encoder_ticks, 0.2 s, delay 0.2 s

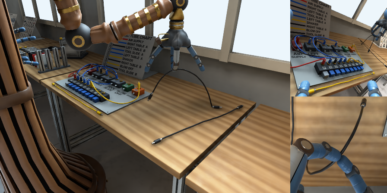R joints -34 9 68 110 -10 -114 -83, 492 -459 205, 0 0 -100, 71 71 0, 0, tips 0 -8 165, 121 0 174, 0 9 166, -129 0 171. L joints 13 -56 33 98 126 -90 34, 123 297 244, 84 -55 1, -19 -26 95, 195, tips 0 110 179, 110 0 179, 0 -109 179, -109 0 179. Torso joints 622. Camera -220 -1006 505, 63 64 -44, 72 -70 0
1663,2155,2820,3302,1939,756,1107,0,0,-8,165,121,0,174,0,9,166,-129,0,171,2196,1414,2423,3161,3480,1027,2430,195,0,110,179,110,0,179,0,-109,179,-109,0,179,622

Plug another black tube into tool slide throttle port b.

1622,2104,2830,3258,1992,819,1161,0,0,-2,161,121,0,174,0,0,159,-129,0,171,2196,1414,2423,3162,3480,1027,2430,195,0,110,179,110,0,179,0,-110,179,-110,0,179,622
